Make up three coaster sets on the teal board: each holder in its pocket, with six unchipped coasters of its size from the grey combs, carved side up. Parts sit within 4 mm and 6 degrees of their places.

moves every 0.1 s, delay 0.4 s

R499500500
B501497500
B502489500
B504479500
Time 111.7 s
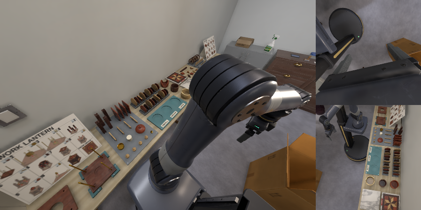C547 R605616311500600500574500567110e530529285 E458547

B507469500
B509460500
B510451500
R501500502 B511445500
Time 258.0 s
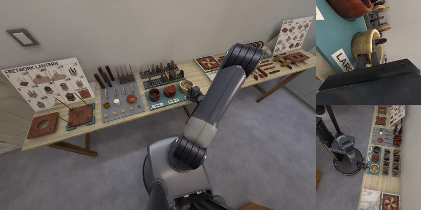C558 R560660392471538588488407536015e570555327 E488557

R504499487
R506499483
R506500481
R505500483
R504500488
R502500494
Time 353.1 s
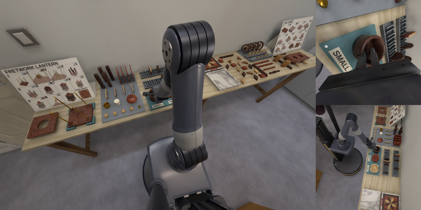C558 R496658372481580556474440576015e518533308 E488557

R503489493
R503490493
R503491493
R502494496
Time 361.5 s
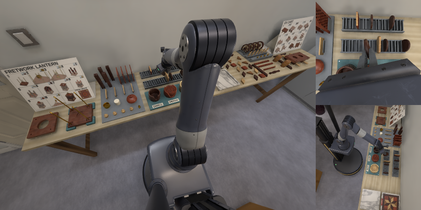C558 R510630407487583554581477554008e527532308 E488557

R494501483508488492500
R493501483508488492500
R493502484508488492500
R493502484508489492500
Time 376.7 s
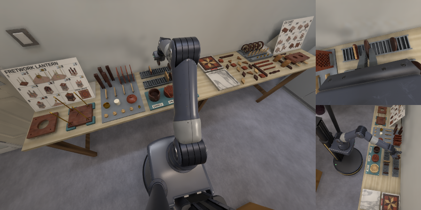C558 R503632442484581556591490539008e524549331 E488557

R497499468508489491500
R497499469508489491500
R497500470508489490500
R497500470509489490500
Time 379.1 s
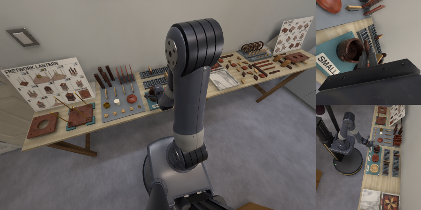C558 R495643373473547584486412545008e518533308 E488557

hold
R501500500
hold
hold
hold
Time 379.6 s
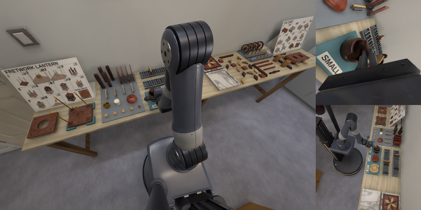C557 R495645372472547584485412545008e517534309 E488557

R501501499
R501503498
R501504498
R501504499
R501505499501500500500
R501505499
R501504499
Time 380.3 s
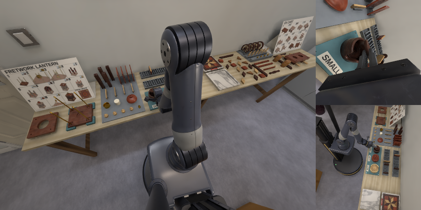C557 R495646372472547584485412545008e517535311 E488557

R500504500
R500505500
R501505500
R501505500
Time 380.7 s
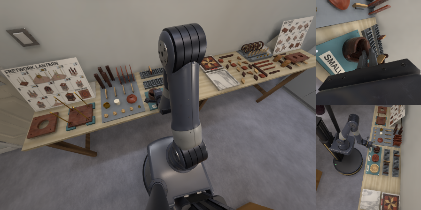C558 R496648372472546584485411544008e516537313 E488557

R501505500
R500504499
R501504499
R501505500
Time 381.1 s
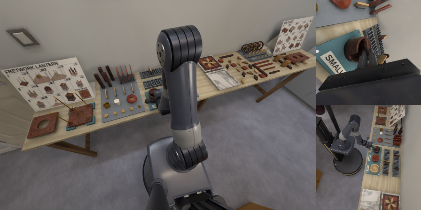C558 R496650372472546584485411544008e514539317 E488557

R501505500
R500504500
R500504500
R500504501
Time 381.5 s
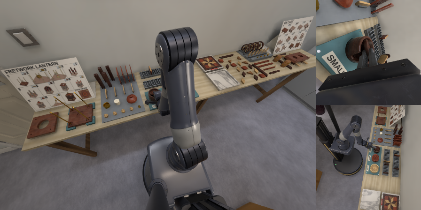C558 R496652372472546584485411544008e513541320 E488557

R500503501
R501503500
R501502500
R500502500
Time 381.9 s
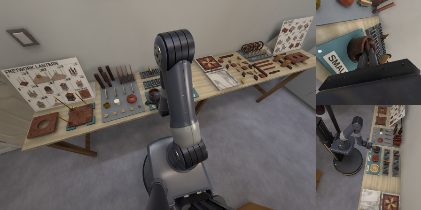C558 R495655372472546584485411544008e512543322 E488557

hold
hold
R501499500500500500514
R501499500500500500508
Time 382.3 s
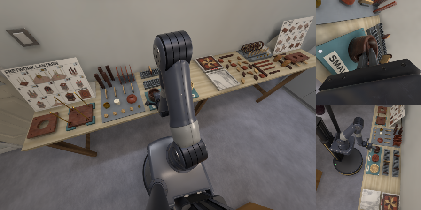C558 R495656372472546584485411544008e512544323 E488557

hold
hold
hold
hold
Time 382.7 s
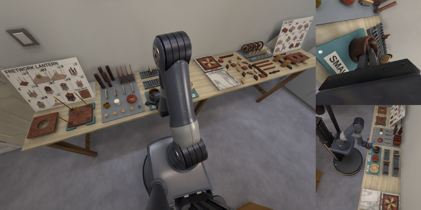C558 R495656372472546584485411544009e512544324 E488557

R501500499495500499500
R501501499489500497500
R501500500487500496500
R500500500488500496500
R500501499488500495500
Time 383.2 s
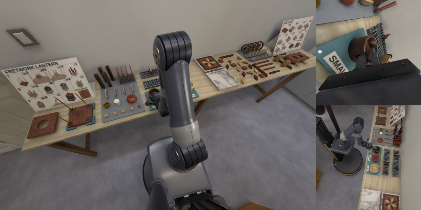C558 R495656372473549583484413546016e512543322 E488557

R501500498488500496500
R502497497492500498500
R502494495
R502492493
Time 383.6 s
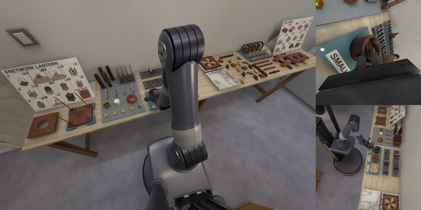C558 R495657372476565572479424562016e516536313 E488557

R503492492
R504491492
R504491491
R503491491
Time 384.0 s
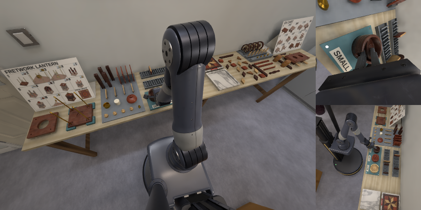C558 R496655370478570567478429567016e518533307 E488557

R502492492
R502495495
hold
hold
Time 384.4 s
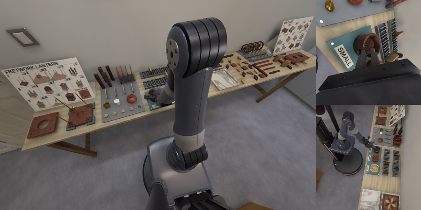C557 R497651367478570567478429567016e520531303 E488557

hold
R500493502498503503508
R499487504497507507500
R501485507496510509500
R503487510495512509500
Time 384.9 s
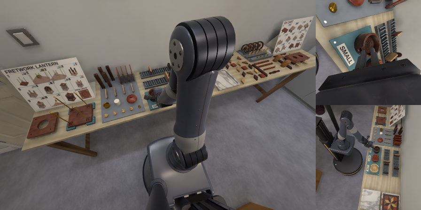C557 R498650366478570567478429567016e521529299 E488557

R507490514494513508500
R511494517494513508500
R514496520494513508500
R514497520494513507500
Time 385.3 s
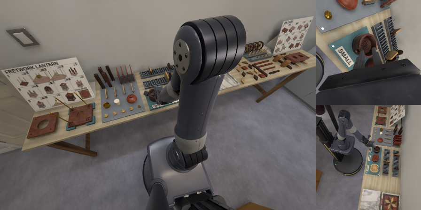C557 R497646367478571567490430571024e523527295 E488557

R514497520494513507500
R515498520495514507500
R515498520495514507500
R516497520494514507500
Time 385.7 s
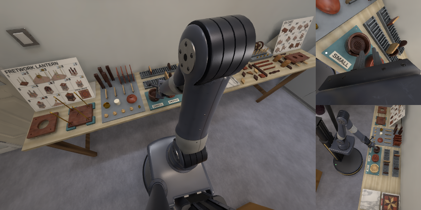C557 R502642376482575564516438577024e526527295 E488557

R516497521494514507500
R515497521495513508500
R515498521495513508500
R515499520494513507500
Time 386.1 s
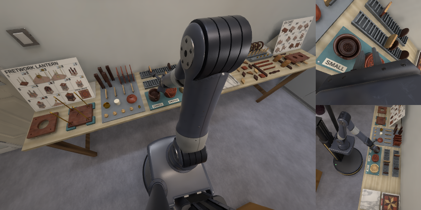C558 R508641385487579560538448577024e527528299 E488557

R516500521494514507500
R517500522494514507500
R517501522495513508500
R517501522495513508500
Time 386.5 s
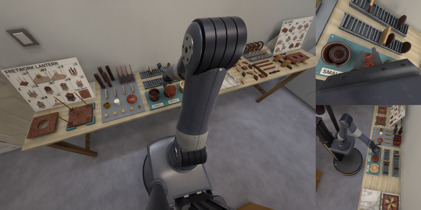C558 R514641394489582555559460571024e529531305 E488557

R517501523494514507500
R516501523494514507500
R516501523495513508500
R516502523495513508500
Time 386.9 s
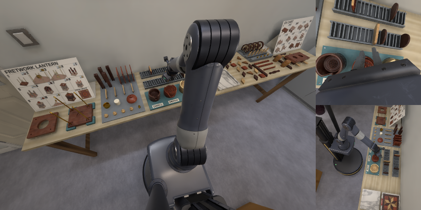C558 R522641404490586550576474560024e531534313 E488557

R514505521494513508500
R510509518494512507500
R504513513496507504500
R500514508498503502500
